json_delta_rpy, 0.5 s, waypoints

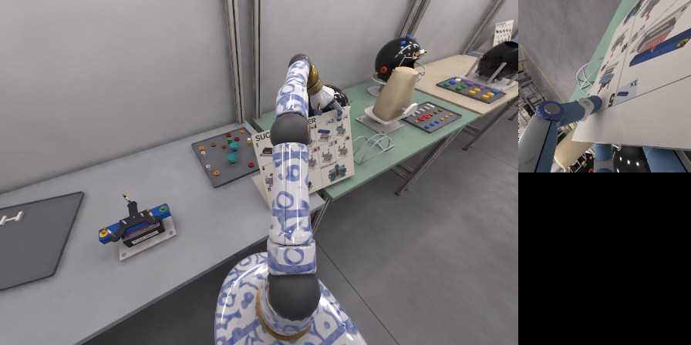R 443 -492 246, -40 -55 -73, 87 1 -49, 0, tips 0 -12 145, 4 1 146, -6 1 146. Base. Head -30 47. Camera 9 111 657, 59 -34 -73, -50 -87 0

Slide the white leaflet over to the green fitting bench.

{"arm": {"position": {"x": 0.0, "y": 0.4, "z": 0.6}, "rotation": {"roll": 0.0, "pitch": 0.1, "yaw": 0.1}, "grip": 0.19, "thumb": {"thumb_x": 0.0, "thumb_y": 19.4, "thumb_z": -12.6}, "index": {"index_x": -29.0, "index_y": -15.8, "index_z": -26.2}, "middle": {"middle_x": 29.9, "middle_y": -15.5, "middle_z": -25.9}}, "base": {"forward": 0.0, "left": -60.1, "turn_left": 0.0}}
